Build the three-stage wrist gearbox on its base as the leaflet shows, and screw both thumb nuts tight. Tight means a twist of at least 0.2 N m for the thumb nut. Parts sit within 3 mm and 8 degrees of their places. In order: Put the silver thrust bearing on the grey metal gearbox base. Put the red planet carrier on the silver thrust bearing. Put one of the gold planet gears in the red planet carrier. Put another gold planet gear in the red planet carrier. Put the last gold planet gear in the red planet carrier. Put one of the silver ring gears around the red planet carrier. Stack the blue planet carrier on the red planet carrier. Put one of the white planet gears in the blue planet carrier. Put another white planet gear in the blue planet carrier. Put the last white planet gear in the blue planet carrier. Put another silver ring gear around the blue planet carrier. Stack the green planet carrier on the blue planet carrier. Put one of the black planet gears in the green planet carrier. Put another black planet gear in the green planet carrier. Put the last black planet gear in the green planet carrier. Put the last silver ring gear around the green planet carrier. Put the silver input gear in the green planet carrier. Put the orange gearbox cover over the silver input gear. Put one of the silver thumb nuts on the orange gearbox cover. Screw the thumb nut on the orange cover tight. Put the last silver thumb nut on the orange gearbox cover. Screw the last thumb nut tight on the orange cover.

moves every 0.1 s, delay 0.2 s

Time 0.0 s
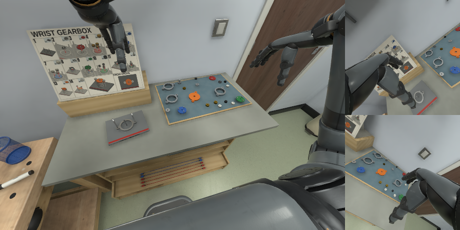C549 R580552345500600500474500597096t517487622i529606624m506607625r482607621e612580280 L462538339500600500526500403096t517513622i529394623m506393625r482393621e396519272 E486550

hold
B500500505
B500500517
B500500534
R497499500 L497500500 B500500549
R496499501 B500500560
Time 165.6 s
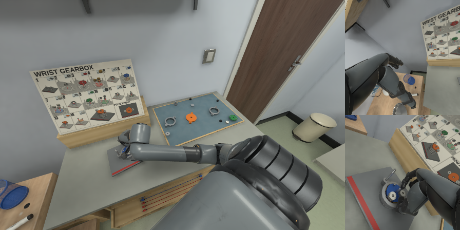C544 R444637330496600505417494556013t518525608i526565609m506544568r487541560e553612306 L390540277500600500589500454096t517513622i529394623m506393625r482393621e386523187 E462545

R500481500
R500472500m500500502
R500469500500501500500r500500501
R504472504500504500500
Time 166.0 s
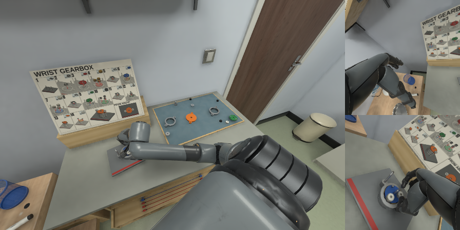C544 R444634330496600504418494556012t517526608i526566609m506544574r487540566e552612307 L390540277500600500589500454096t517513622i529394623m506393625r482393621e386523187 E462545

R510479511500507500500
R519487521500509500500
R528494530499510500500
R532498535500511500500
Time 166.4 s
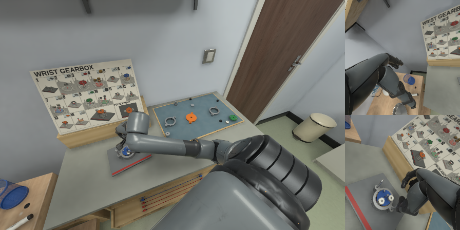C544 R445622332496600505421494561012t517526608i526566609m506544575r487540567e550611310 L390540277500600500589500454096t517513622i529394623m506393625r482393621e386523187 E462545

R533502537500511500500
R534504537500512500500e522494498
R534504536500512499500
R533504537501512499500
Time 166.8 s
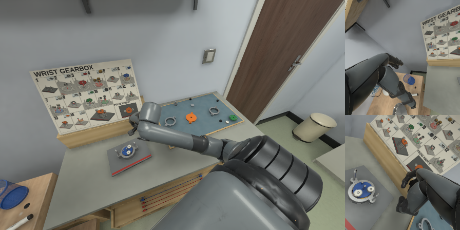C544 R458620347496600505432494573012t517526608i526566609m506544575r487540567e558609309 L390540277500600500589500454096t517513622i529394623m506393625r482393621e385523187 E462545

R533504537501512500500
R534505536500513500500
R536504534500513500500
R538504533501513500500
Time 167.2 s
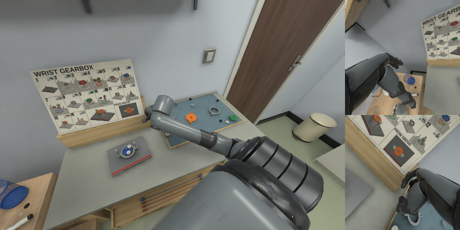C544 R473622363497600505446494584012t517526608i526566609m506544575r487540567e566607307 L390540277500600500589500454096t517513622i529394623m506393625r482393621e386523187 E462545

R539504531501513499500
R540505527500513499500e513495495
R543505524500514500500e514495493
R545505521501514500500
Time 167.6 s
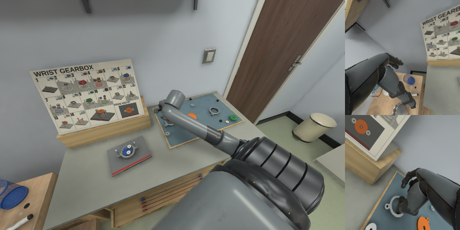C544 R489624378498600506464494593012t517526608i526566609m506544575r487540567e571606305 L390539277500600500589500454096t517513622i529394623m506393625r482393621e386523187 E462545

R546505518501513500500
R547505514500513499500
R548505510500514499500
R549505506500513500500
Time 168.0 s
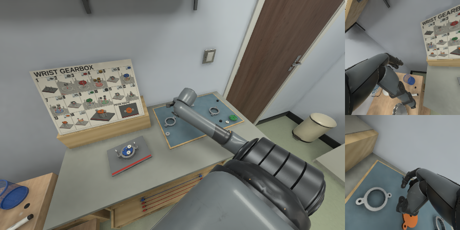C544 R509626388499600506483494598012t517526608i526566609m506544575r487540567e577605301 L390540277500600500589500454096t517513622i529394623m506393625r482393621e386523187 E462545

R549505502500513500500
R549504498500513499500
R549504495500513499500e515497479
R549505492500513500500e515497477
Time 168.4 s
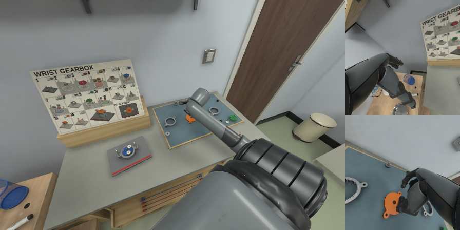C544 R530628391500600506504494600012t517526608i526566609m506544575r487540567e583605294 L390540277500600500589500454096t517513622i529394623m506393625r482393621e386523187 E462545

R548505490500513500500
R548504489500512499500
R548504489500512499500
R548505489500512499500
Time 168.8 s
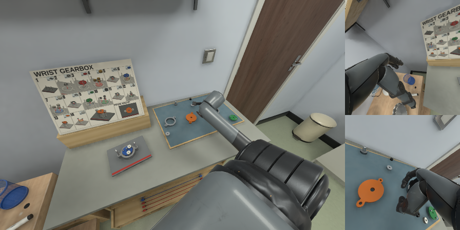C544 R552630389501600506523494597012t517526608i526566609m506544575r487540567e589604284 L390540277500600500589500454096t517513622i529394623m506393625r482393621e386523187 E462545

R548505490500511499500
R546506490500511500500e506496482
R543508491500511500500e505496485
R533509492500510499500
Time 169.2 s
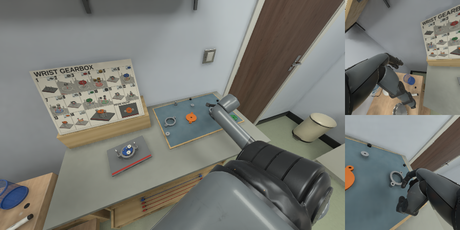C544 R573632384503600506540494592012t517526608i526566609m506544575r487540567e592603274 L390540277500600500589500454096t517513622i529394623m506393625r482393621e386523187 E462545

R521510495500510499500
R511507498500507500500
hold
hold
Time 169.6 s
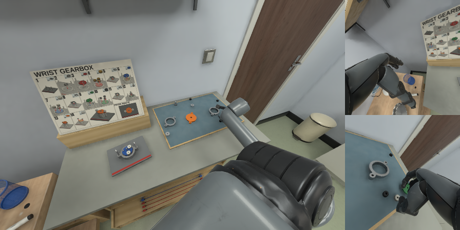C544 R588636381503600505554494584012t517526608i526566609m506544575r487540567e593603270 L390540278500600500589500454096t517513622i529394623m506393625r482393621e385523187 E462545

hold
R499510499500500499500t500499500i500501500
R499519499
R500520500
